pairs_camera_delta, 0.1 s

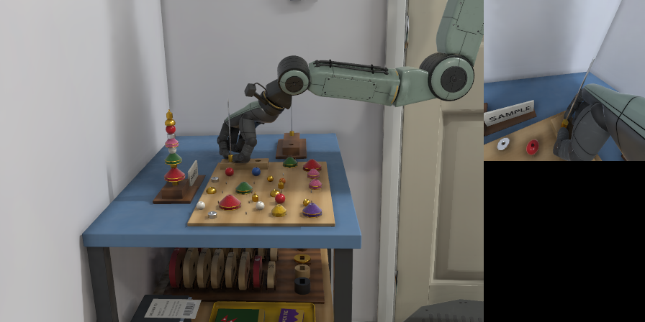R -25 1 1297, -25 97 9, -56 -21 80, 9, tips 22 36 128, 23 77 130, 8 52 90, -13 49 79. Base. Camera 1155, -4 -96 -29

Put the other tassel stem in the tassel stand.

position x=+0 y=+0 z=+0 grip=-6 thumb thumb_x=+0 thumb_y=+4 thumb_z=+0 index index_x=+1 index_y=-5 index_z=+0 middle middle_x=-1 middle_y=+0 middle_z=+0 ring ring_x=+0 ring_y=-1 ring_z=+0 | base forward=+0 left=+0 turn_left=+0.0
